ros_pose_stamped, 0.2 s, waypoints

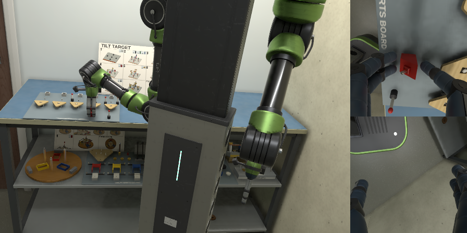R 128 -220 758, 21 0 -98, 98 0 21, 126, tips 0 -75 146, 12 74 147, -12 74 147. L 158 565 879, 0 0 -100, 86 51 0, 36, tips 0 27 145, 12 -26 147, -12 -26 147. Base. Camera -948 -214 1509, 86 28 -42, 36 -93 12
right_pose: {position: {x: 0.1282, y: -0.2204, z: 0.7581}, orientation: {x: 0.702, y: 0.704, z: 0.073, w: 0.073}}
right_gripper: {position: 0.1261}
right_thumb: {thumb_x: 0.0000, thumb_y: -0.0749, thumb_z: 0.1456}
right_index: {index_x: 0.0115, index_y: 0.0737, index_z: 0.1467}
right_middle: {middle_x: -0.0115, middle_y: 0.0737, middle_z: 0.1467}
left_pose: {position: {x: 0.1582, y: 0.5654, z: 0.8789}, orientation: {x: -0.497, y: -0.868, z: 0.002, w: 0.000}}
left_gripper: {position: 0.0363}
left_thumb: {thumb_x: 0.0000, thumb_y: 0.0273, thumb_z: 0.1451}
left_index: {index_x: 0.0115, index_y: -0.0261, index_z: 0.1465}
left_middle: {middle_x: -0.0115, middle_y: -0.0261, middle_z: 0.1467}
base: {forward: 0.0000, left: 0.0000, turn_left: 0.000}

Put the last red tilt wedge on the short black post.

right_pose: {position: {x: 0.1281, y: -0.2202, z: 0.7581}, orientation: {x: 0.702, y: 0.704, z: 0.073, w: 0.073}}
right_index: {index_x: 0.0115, index_y: 0.0736, index_z: 0.1468}
right_middle: {middle_x: -0.0115, middle_y: 0.0736, middle_z: 0.1468}
left_pose: {position: {x: 0.1582, y: 0.5655, z: 0.8791}, orientation: {x: -0.497, y: -0.868, z: 0.002, w: 0.000}}
left_gripper: {position: 0.0276}
left_thumb: {thumb_x: 0.0000, thumb_y: 0.0238, thumb_z: 0.1451}
left_index: {index_x: 0.0115, index_y: -0.0216, index_z: 0.1465}
left_middle: {middle_x: -0.0115, middle_y: -0.0217, middle_z: 0.1467}
base: {forward: -0.0002, left: 0.0000, turn_left: 0.000}
